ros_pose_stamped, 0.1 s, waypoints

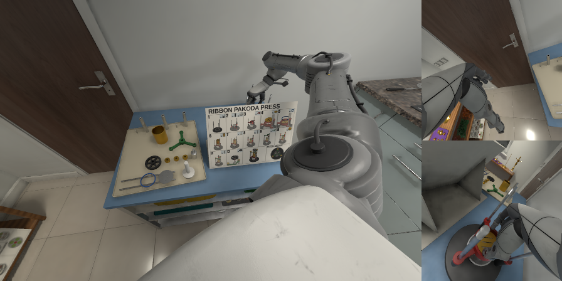R 533 -648 116, -8 4 -100, 33 94 1, 33, tips 13 17 134, 16 85 135, 6 47 80, -11 43 71. L 583 313 465, 0 0 -100, -100 0 0, 104, tips 9 10 133, 25 -112 135, 7 -113 135, -11 -113 131. Base. Head -35 50. Camera 118 -45 641, 52 -36 -77, -57 -82 0
right_pose: {position: {x: 0.5331, y: -0.6477, z: 0.1157}, orientation: {x: -0.167, y: -0.985, z: -0.013, w: 0.044}}
right_gripper: {position: 0.0331}
right_thumb: {thumb_x: 0.0130, thumb_y: 0.0167, thumb_z: 0.1343}
right_index: {index_x: 0.0165, index_y: 0.0852, index_z: 0.1354}
right_middle: {middle_x: 0.0063, middle_y: 0.0469, middle_z: 0.0798}
right_ring: {ring_x: -0.0107, ring_y: 0.0432, ring_z: 0.0712}
left_pose: {position: {x: 0.5829, y: 0.3127, z: 0.4650}, orientation: {x: 0.707, y: -0.707, z: -0.001, w: 0.001}}
left_gripper: {position: 0.1037}
left_thumb: {thumb_x: 0.0088, thumb_y: 0.0099, thumb_z: 0.1331}
left_index: {index_x: 0.0249, index_y: -0.1125, index_z: 0.1348}
left_middle: {middle_x: 0.0065, middle_y: -0.1126, middle_z: 0.1353}
left_ring: {ring_x: -0.0113, ring_y: -0.1132, ring_z: 0.1313}
base: {forward: 0.0000, left: 0.0000, turn_left: 0.000}
head: {pan: -0.611, tilt: 0.879}

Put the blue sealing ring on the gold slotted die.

right_pose: {position: {x: 0.5333, y: -0.6469, z: 0.1861}, orientation: {x: -0.166, y: -0.985, z: -0.013, w: 0.044}}
right_gripper: {position: 0.0327}
right_thumb: {thumb_x: 0.0131, thumb_y: 0.0163, thumb_z: 0.1343}
right_index: {index_x: 0.0162, index_y: 0.0847, index_z: 0.1354}
right_middle: {middle_x: 0.0064, middle_y: 0.0468, middle_z: 0.0805}
right_ring: {ring_x: -0.0107, ring_y: 0.0428, ring_z: 0.0710}
left_pose: {position: {x: 0.5826, y: 0.3133, z: 0.4650}, orientation: {x: 0.707, y: -0.707, z: 0.000, w: 0.001}}
base: {forward: 0.0001, left: -0.0004, turn_left: 0.001}
head: {pan: -0.595, tilt: 0.874}
